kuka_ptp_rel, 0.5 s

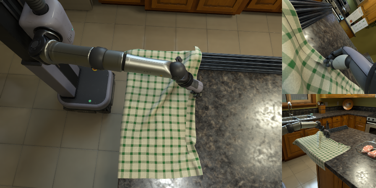R joints 111 15 20 28 -31 -46 9, 731 -263 931, 3 -3 -100, 98 -17 4, 0, tips 12 52 96, 18 40 103, 4 37 100, -12 53 103. Torso joints 661. Camera 519 -581 1767, -2 32 -95, 100 7 0

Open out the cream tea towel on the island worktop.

PTP_REL {A1 5.19, A2 0.55, A3 -3.61, A4 9.90, A5 -1.13, A6 4.47, A7 8.65}
GRIP(22.5)
SET_thumb({thumb_x -0.6, thumb_y -1.1, thumb_z 0.1})
SET_index({index_x 0.0, index_y 1.2, index_z -0.2})
SET_middle({middle_x 0.1, middle_y -1.4, middle_z -0.5})
SET_ring({ring_x 0.0, ring_y 4.2, ring_z 0.3})
